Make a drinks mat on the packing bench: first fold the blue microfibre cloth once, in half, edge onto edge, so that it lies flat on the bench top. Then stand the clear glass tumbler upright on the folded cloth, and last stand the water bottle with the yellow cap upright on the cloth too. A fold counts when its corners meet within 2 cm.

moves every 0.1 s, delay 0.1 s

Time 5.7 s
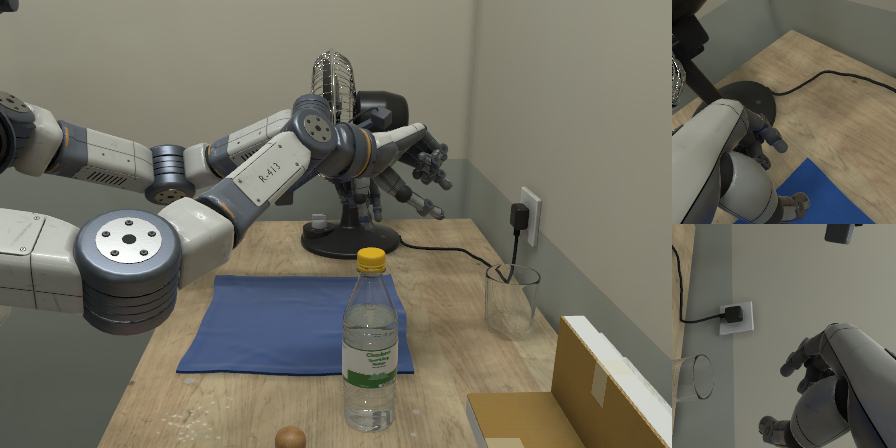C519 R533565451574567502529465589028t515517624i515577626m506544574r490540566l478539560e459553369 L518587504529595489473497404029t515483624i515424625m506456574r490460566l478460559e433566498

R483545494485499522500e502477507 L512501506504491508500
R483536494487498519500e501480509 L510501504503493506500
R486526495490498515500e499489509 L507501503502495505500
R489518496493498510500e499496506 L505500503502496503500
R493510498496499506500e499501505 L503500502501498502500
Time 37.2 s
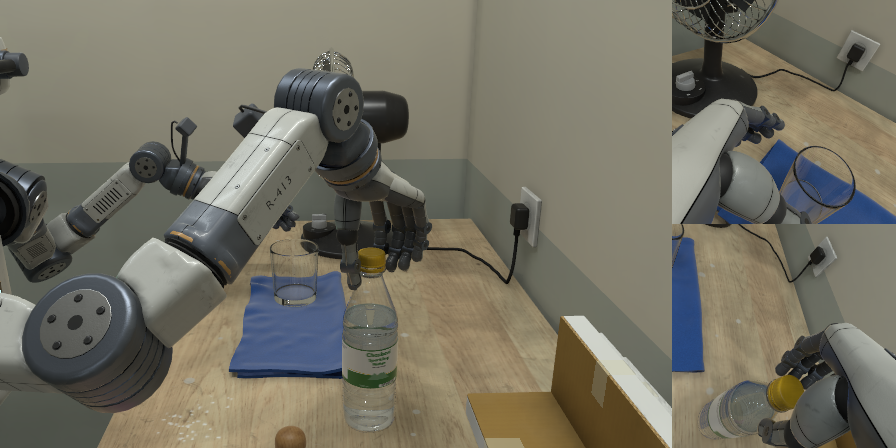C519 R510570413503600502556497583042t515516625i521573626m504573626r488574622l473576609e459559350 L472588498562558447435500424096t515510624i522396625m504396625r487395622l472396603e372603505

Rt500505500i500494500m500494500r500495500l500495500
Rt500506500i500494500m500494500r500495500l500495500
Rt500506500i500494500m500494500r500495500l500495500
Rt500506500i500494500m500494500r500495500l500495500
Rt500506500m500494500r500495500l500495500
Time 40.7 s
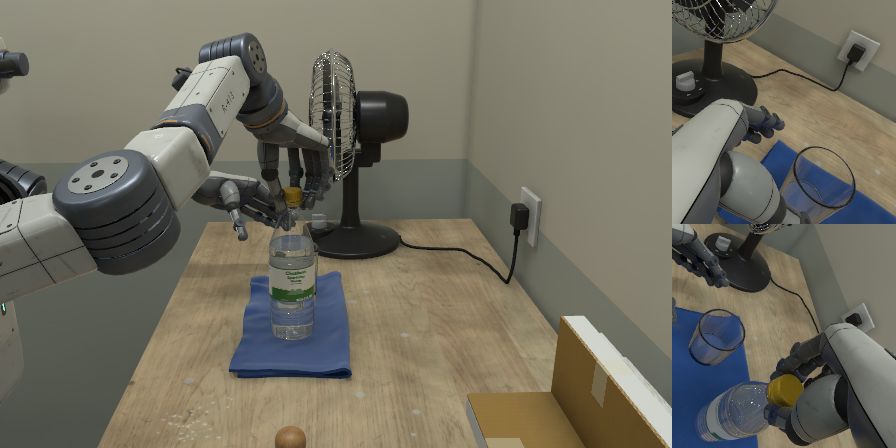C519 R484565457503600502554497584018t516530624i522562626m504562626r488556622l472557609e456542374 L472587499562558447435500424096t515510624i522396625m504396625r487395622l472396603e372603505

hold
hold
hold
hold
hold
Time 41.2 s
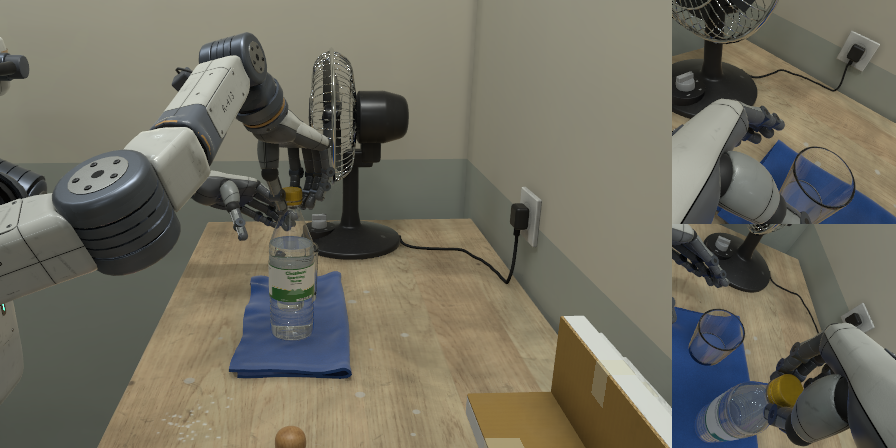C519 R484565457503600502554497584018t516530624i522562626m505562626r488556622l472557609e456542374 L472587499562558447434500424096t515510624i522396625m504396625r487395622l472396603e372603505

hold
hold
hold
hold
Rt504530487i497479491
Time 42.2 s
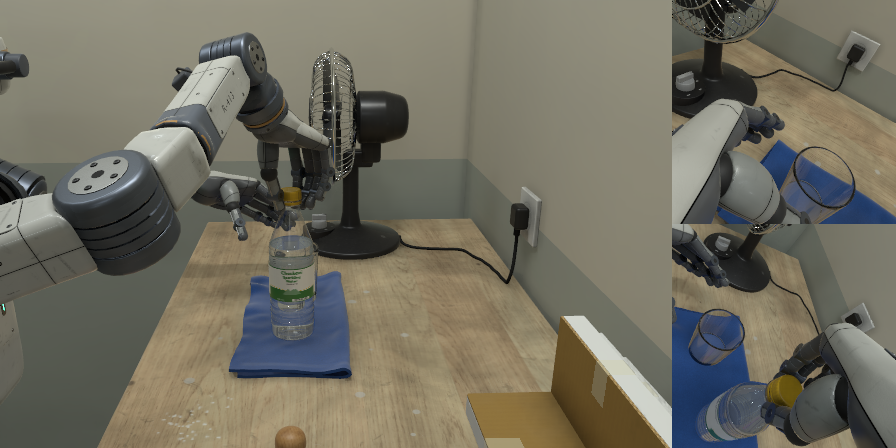C519 R484565457503600502554497584017t519529624i518563626m505560626r488556622l472557609e456542374 L472587499562558447435500424096t515510624i522396625m504396625r487395622l472396603e372603505

hold
hold
R500500500t498531488
R500502500e500498499
R500504500e499496496
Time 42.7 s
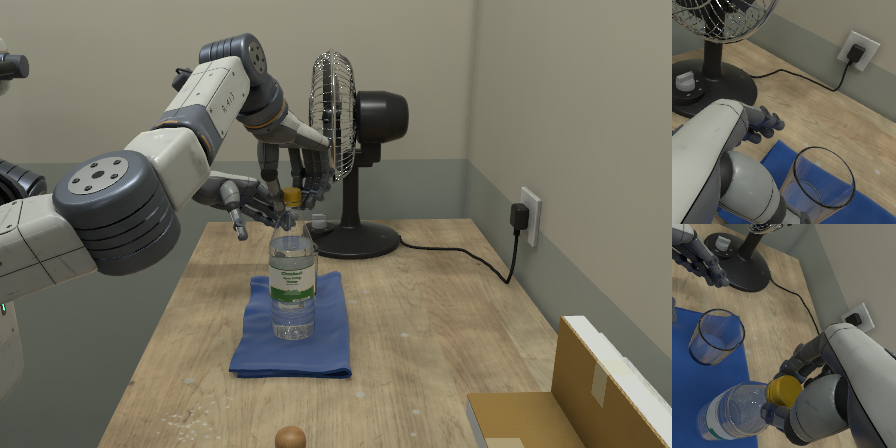C519 R484566457503600502554497584018t518529624i518563626m505560626r488556622l472557609e456542374 L472587499562558447435500424096t515510624i522396625m504396625r487395622l472396603e372603505

R500504500e499496497
R500504500t498531487e499496497
R500504500e500498499
R500504500e500498498
R500505500e499497497
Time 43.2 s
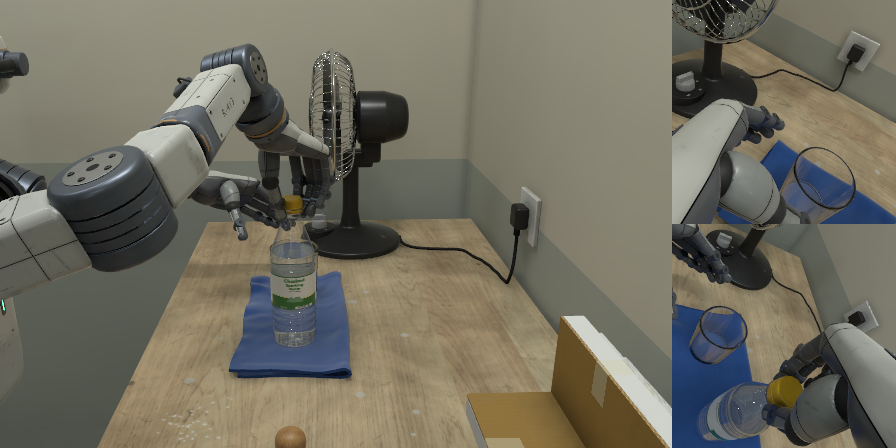C519 R484568458503600502554497584018t517529624i518562625m505561626r488556622l472557609e456540372 L472587499562558447434500424096t515510624i522396625m504396625r487395622l472396603e372603505

R500505500e499497497
R500499500t498531487m500489494
hold
hold
hold
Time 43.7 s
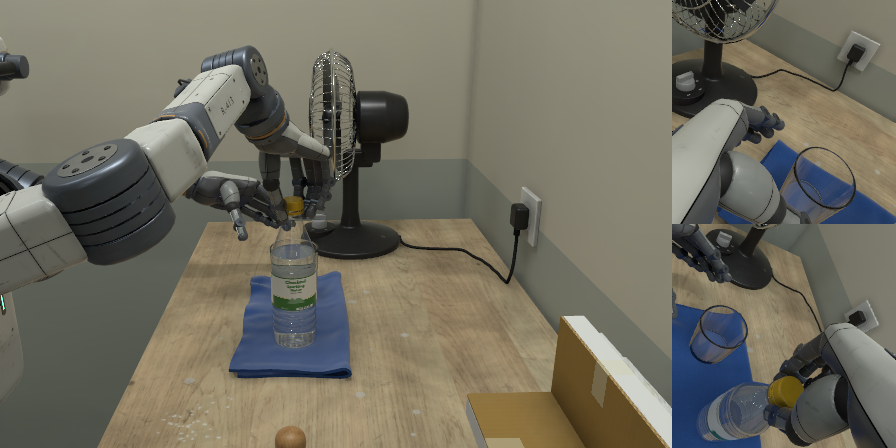C519 R484569458503600502554497584018t515529624i518562625m503561625r488556622l472557609e456539372 L472587499562558447435500424096t515510624i522396625m504396625r487395622l472396603e372603505

hold
hold
Rt500526490i502482493m501489495
R500500499t500511497i501492498m501495498
Rt500499500i499501500m500501500r500501500l500501500
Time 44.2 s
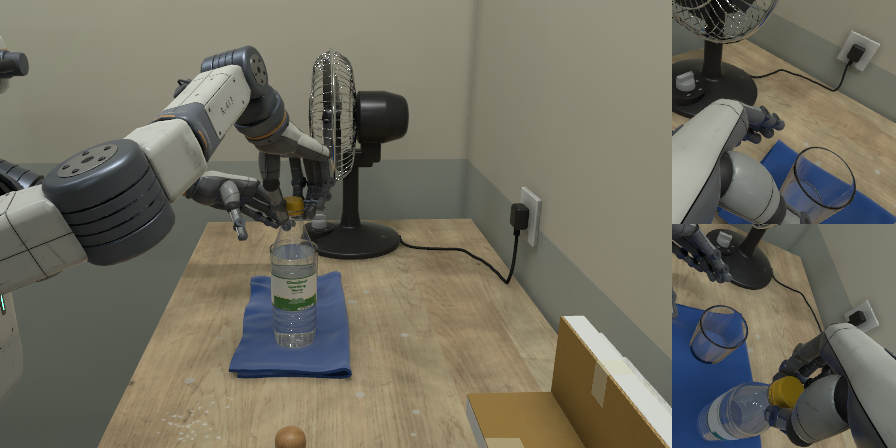C519 R484569458503600502554497584018t514529624i520562625m503561625r488556622l472557609e456539372 L472587499562558447435500424096t515510624i522396625m504396625r487395622l472396603e372603505

Rt500498500i499503500m500503500r500503500l500503500
Rt500496500i499505500m500505500r500505500l500505500
Rt501488499i499514499m500513499r500519500l501515500
Rt501485500i500518500m500517500l501521500
Rt501490500i501512500
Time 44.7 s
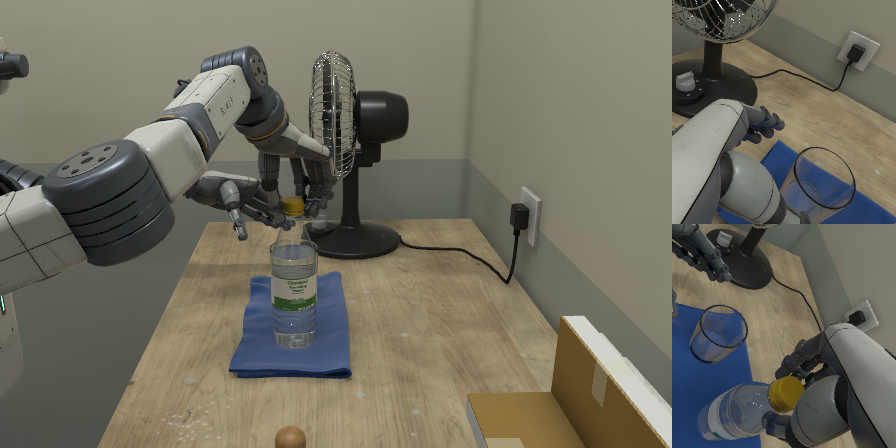C519 R484569457503600502554497584038t515519624i519573625m503571625r488568622l472568610e456539371 L472587499562558447434500424096t515510624i522396625m504396625r487395622l472396603e372603505

Ri502504500m501506500r500509500l500511499
hold
Rt500501500
R499495500
R499489500e496490502
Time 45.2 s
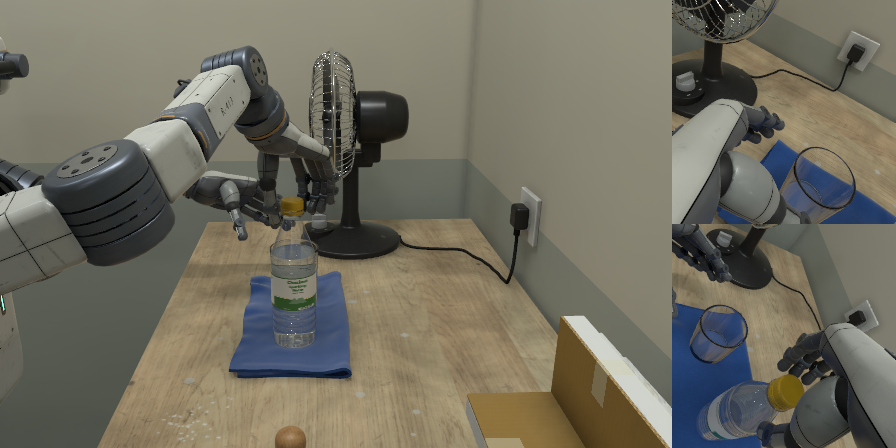C519 R484569457503600502554497584053t515513624i520580625m504581625r488581622l473583609e456539371 L472587499562558447435500424096t515510624i522396625m504396625r487395622l472396603e372603505

R499481501e492482503
R499476501e490479505
R499474500e490480505
R500474500e489481506
R500477500e489483506
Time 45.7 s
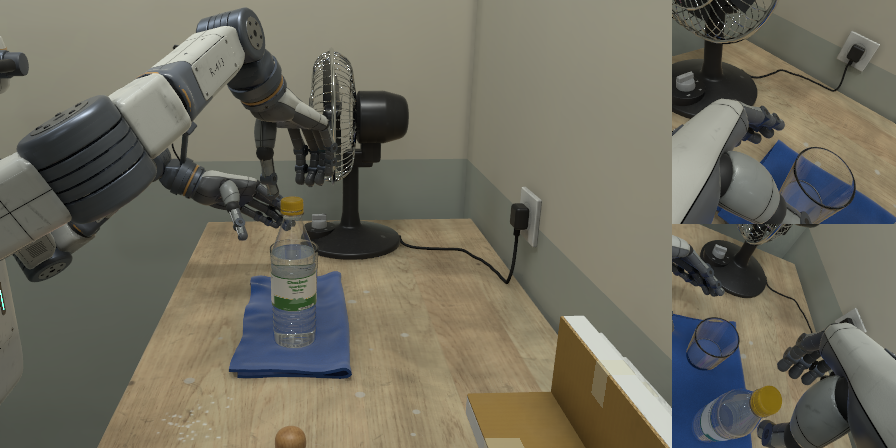C519 R484557457503600501554497584052t515513624i521580625m504581625r488581622l473583609e452530373 L472587499562558447435500424096t515510624i522396625m504396625r487395622l472396603e372603505

R499482500e490486505
R500489500e493491503
hold
hold
R499494498 L496497509
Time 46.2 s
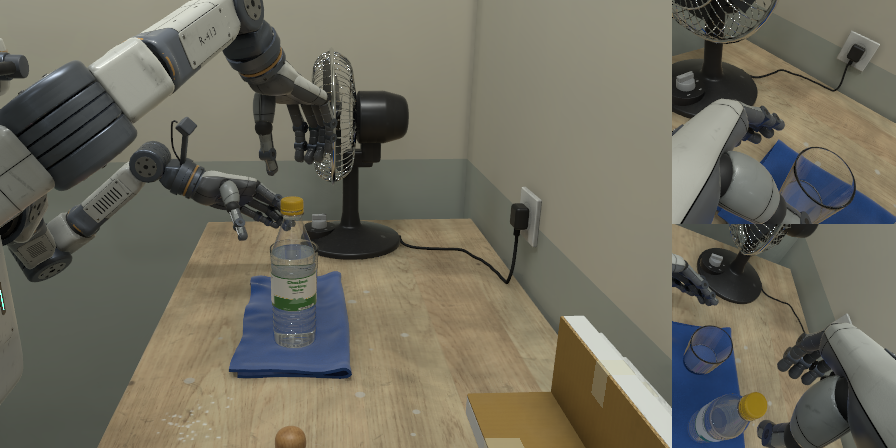C519 R484551457503600501554497584052t515513624i521580625m504581625r488581622l473583609e448524376 L472587499562558447435500424096t515510624i522396625m504396625r487395622l472396603e372603505

R498486495 L492494518
R497478492 L488491528
R497474489 L486490534
R497472489 L485489536
R497473490e488485501 L485489535
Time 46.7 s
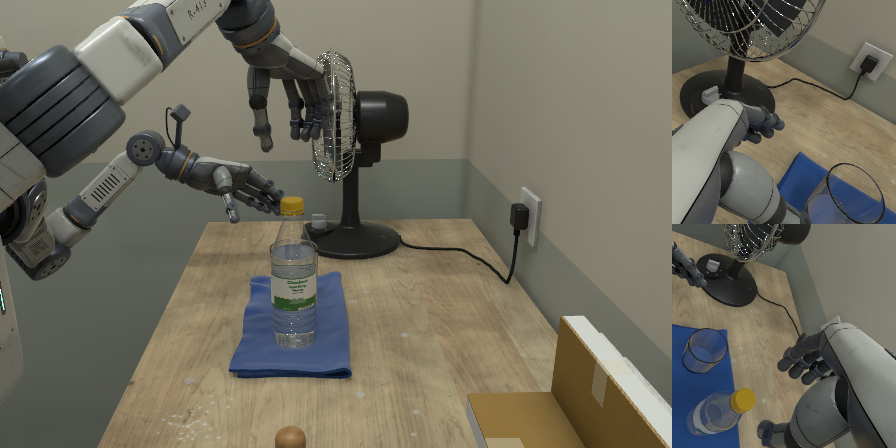C519 R483541454504600501554497584052t515513624i521580625m504581625r488581622l473583609e446521375 L467583512562558447435500424096t515510624i522396625m504396625r487395622l472396603e371602505

R497478492e488486501 L488491529
R498484494e492492503 L492494521
R500492497 L496497511
L499499504500500500500
R500500500
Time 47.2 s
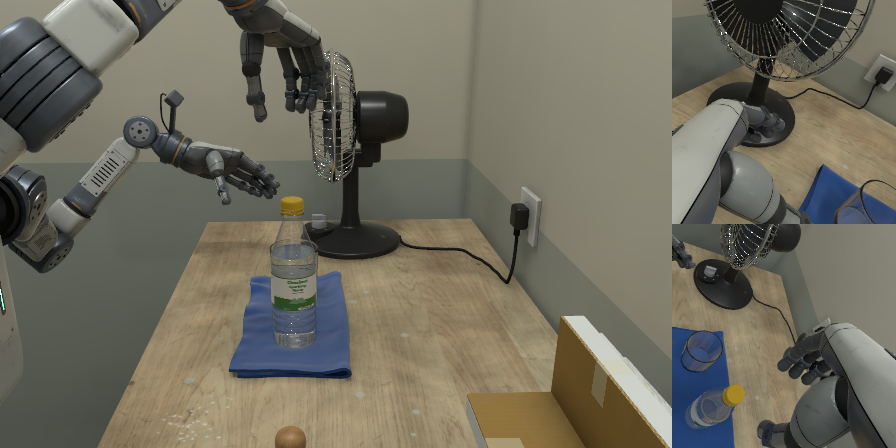C519 R482532450503600501554497584052t515513624i521580625m504581625r488581622l473583609e441516376 L462580523562558447434500425096t515510624i522396625m504396625r487395622l472396603e372599507

hold
hold
hold
hold
hold
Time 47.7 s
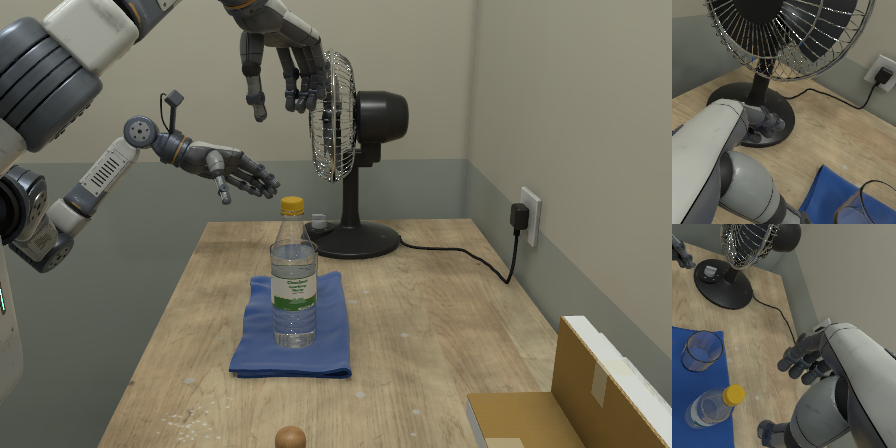C519 R482532450503600501554497584052t515513624i521580625m504581625r488581622l473583609e441516376 L462580523562558447434500425096t515510624i522396625m504396625r487395622l472396603e372599507

hold
hold
hold
hold
hold
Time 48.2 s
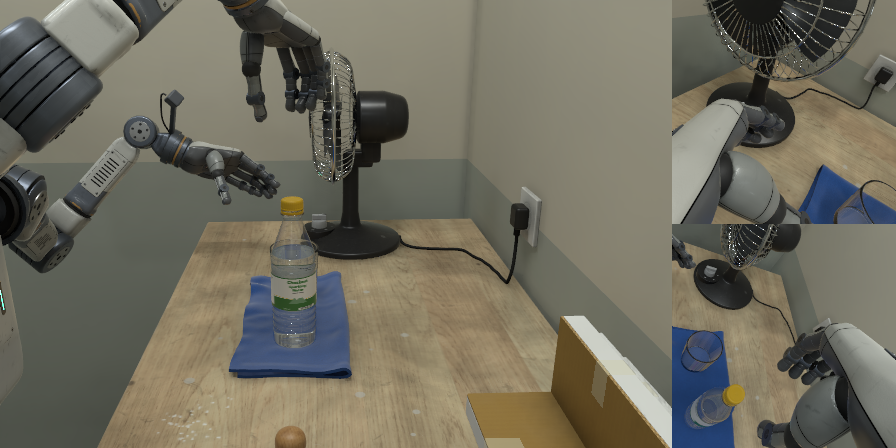C519 R482532450503600501554497584052t515513624i521580625m504581625r488581622l473583609e441516376 L462580523562558447434500425096t515510624i522396625m504396625r487395622l472396603e372599507

done
